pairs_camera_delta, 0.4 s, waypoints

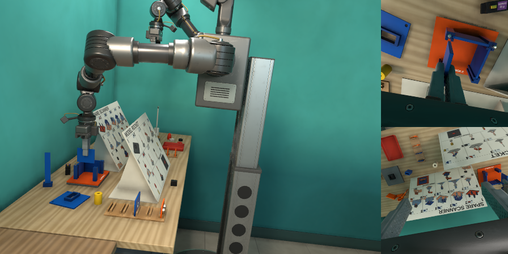R -172 -339 1382, -10 97 22, -4 22 -97, 110. L -425 103 1177, -10 97 22, 3 -22 97, 4. Base. Camera 546, 10 -97 -23

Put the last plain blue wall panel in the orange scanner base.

R: position x=+0 y=+0 z=+0 | L: position x=-1 y=+8 z=+2 grip=-4 | base forward=+0 left=+0 turn_left=+0.0
